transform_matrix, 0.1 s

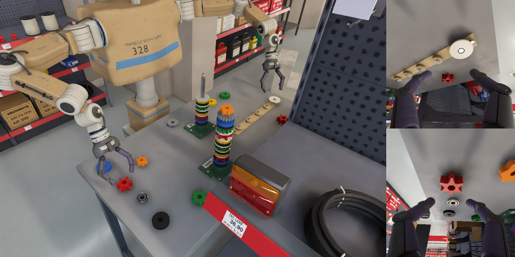R 421 -422 67, 50 1 -87, -3 100 0, 60, tips 0 -39 146, 0 38 147. L 510 438 91, 42 -26 -87, 50 86 -2, 75, tips 0 46 146, 0 -46 147. Base. Camera 987 -646 754, -53 55 -65, 71 70 1
right matrix: -0.867 -0.029 0.498 0.421 -0.025 1.000 0.014 -0.422 -0.498 -0.001 -0.867 0.067; gripper: 0.060; thumb: 0.000 -0.039 0.146; index: 0.000 0.038 0.147
left matrix: -0.756 0.502 0.420 0.510 0.430 0.865 -0.260 0.438 -0.494 -0.016 -0.869 0.091; gripper: 0.075; thumb: 0.000 0.046 0.146; index: 0.000 -0.046 0.147
base: 0.000 0.000 0.000

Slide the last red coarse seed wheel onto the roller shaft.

right matrix: -0.867 -0.029 0.497 0.421 -0.025 1.000 0.015 -0.422 -0.497 0.000 -0.868 0.066; index: 0.000 0.038 0.146
left matrix: -0.755 0.499 0.425 0.520 0.429 0.867 -0.254 0.459 -0.495 -0.009 -0.869 0.078; index: 0.000 -0.045 0.147
